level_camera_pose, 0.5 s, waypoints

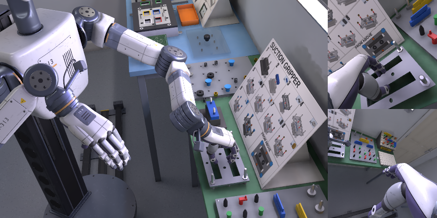R -202 626 605, 0 100 0, 89 0 -45, 96, tips 15 -12 123, 21 106 124, 4 106 125, -13 107 122, -28 104 102. L 98 905 800, 0 100 0, -99 0 -12, 28, tips 15 -26 124, 23 -69 125, 6 -69 125, -9 -41 58, -21 -40 53. Base. Camera 1754, -6 64 76, 100 10 0
R449657401500600500589500455096t500500500i500500500m500500500r500500500l500500500 L525726450500600500401500488028t500500500i500500500m500500500r500500500l500500500 B500500500

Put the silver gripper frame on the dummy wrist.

R449656401 L524722450500600500401500489013t503470489i498516495m500515494r499499499l500499498
